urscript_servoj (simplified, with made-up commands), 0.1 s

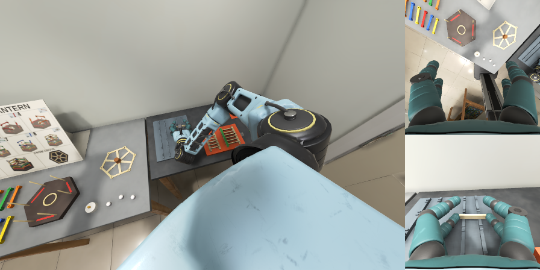R joints 62 38 -123 97 -10 -99 -133, 503 -300 843, 80 -55 -24, -57 -82 0, 37, tips 19 -28 130, 19 25 130, -19 33 131, -19 -32 131. L joints 97 40 -70 76 -90 115 -53, 533 250 1180, 0 0 -100, 0 -100 0, 112, tips 19 66 131, 19 -66 131, -19 -66 131, -19 66 131. Torso joints 745. Base. Head -47 57. Camera 103 -51 1432, 38 -40 -84, -73 -69 0
right: servoj([1.0864, 0.6633, -2.1411, 1.6909, -0.1798, -1.7218, -2.3173])
right: rq_move(171)
right: set_thumb([0.019, -0.028, 0.130])
right: set_index([0.019, 0.025, 0.130])
right: set_middle([-0.019, 0.033, 0.131])
right: set_ring([-0.019, -0.032, 0.131])
left: servoj([1.7013, 0.7005, -1.2236, 1.3295, -1.5743, 2.0120, -0.9245])
left: rq_move(0)
left: set_thumb([0.019, 0.066, 0.131])
left: set_index([0.019, -0.066, 0.131])
left: set_middle([-0.019, -0.066, 0.131])
left: set_ring([-0.019, 0.066, 0.131])
set_torso([0.745])
set_base([0.000, 0.000, 0.0000])
set_head([-0.8143, 0.9866])

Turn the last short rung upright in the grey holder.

right: rq_move(172)
right: set_index([0.019, 0.026, 0.130])
right: set_middle([-0.019, 0.026, 0.130])
right: set_ring([-0.019, -0.026, 0.129])
set_head([-0.8126, 0.9866])
